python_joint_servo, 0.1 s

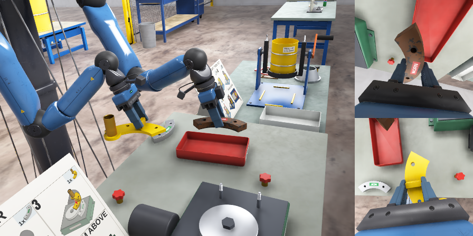R joints -40 5 127 -10 -110 -163, 419 25 175, 39 12 -91, 30 -95 1, 38. L joints -8 28 91 -9 -101 23, 644 167 161, 32 10 -94, -30 95 0, 40. Torso joints 736. Base. Camera 1048 -676 657, -50 73 -46, 84 53 -7
right.servo_j([-0.692, 0.093, 2.212, -0.166, -1.914, -2.839])
right.gripper.move(0.038)
left.servo_j([-0.148, 0.493, 1.586, -0.150, -1.765, 0.403])
left.gripper.move(0.040)
torso.move(0.736)
base.move(0.000, 0.000, 0.000)

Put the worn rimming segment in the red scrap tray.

right.servo_j([-0.708, 0.092, 2.225, -0.178, -1.926, -2.833])
right.gripper.move(0.000)
left.servo_j([-0.144, 0.471, 1.631, -0.148, -1.780, 0.398])
left.gripper.move(0.030)
